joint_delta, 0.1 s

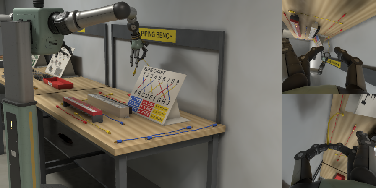R joints 124 68 -122 112 -70 -2 -48, 551 -392 293, 34 0 -94, -94 0 -34, 0, tips 0 -11 129, 23 78 145, 0 5 131, -23 77 145. L joints 101 87 -108 124 -42 30 -33, 433 222 296, 13 -78 -61, 99 16 0, 28, tips 0 24 145, 23 -101 130, 0 -22 147, -23 -101 130. Torso joints 876. Base. Camera -1339 -2093 608, 73 66 -21, 67 -74 0

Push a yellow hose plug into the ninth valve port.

R510474480493519510504500t500504498i500500500m500494496r500500500 L501501500501499500500501t500501500i500498498m500500500r500498498 B498497493
